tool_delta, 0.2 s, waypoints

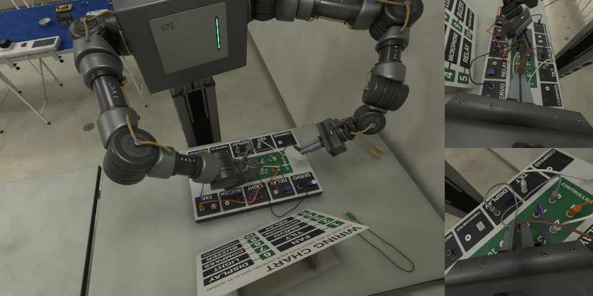R 41 766 459, 23 72 65, 94 -1 -33, 11. L 233 662 438, -76 65 -5, -6 1 100, 2. Base. Camera 831, -5 82 57, 100 6 0

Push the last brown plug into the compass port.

R499500501500499501489 L499499499500500500498 B500500501
